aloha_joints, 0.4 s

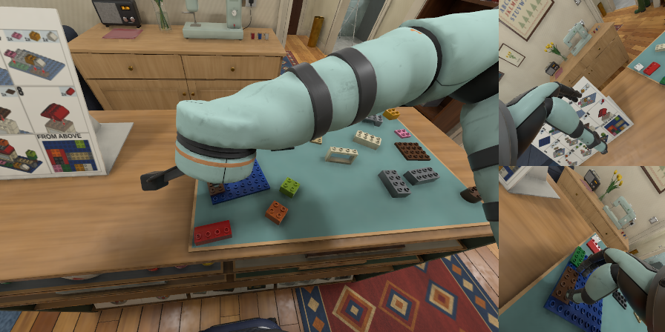R joints 129 45 -87 121 -138 98 -106, 480 12 51, 0 0 -100, 100 7 0, 36, tips 13 15 105, 18 64 106, 3 64 105. L joints 131 84 -55 96 145 -135 94, 503 278 332, 0 0 -100, -100 0 0, 81, tips 13 10 103, 18 -89 104, 3 -90 105. Torso joints 106. Base. Head -9 32. Camera 251 -12 346, 63 -13 -77, -14 -99 5
[2.291, 1.469, -0.958, 1.669, 2.533, -2.362, 1.638, 1.00, 0.013, 0.010, 0.103, 0.018, -0.089, 0.104, 0.003, -0.090, 0.105, 2.251, 0.782, -1.522, 2.113, -2.403, 1.708, -1.855, 0.45, 0.013, 0.015, 0.105, 0.018, 0.064, 0.106, 0.003, 0.064, 0.105, 0.106, 0.000, 0.000, 0.000, -0.149, 0.551]

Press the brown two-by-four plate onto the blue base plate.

[2.291, 1.469, -0.958, 1.668, 2.532, -2.362, 1.638, 1.00, 0.013, 0.010, 0.103, 0.018, -0.089, 0.104, 0.003, -0.090, 0.105, 2.185, 0.866, -1.491, 2.155, -2.377, 1.514, -2.033, 0.45, 0.013, 0.015, 0.105, 0.018, 0.063, 0.105, 0.003, 0.064, 0.105, 0.106, 0.000, 0.000, 0.000, -0.149, 0.551]
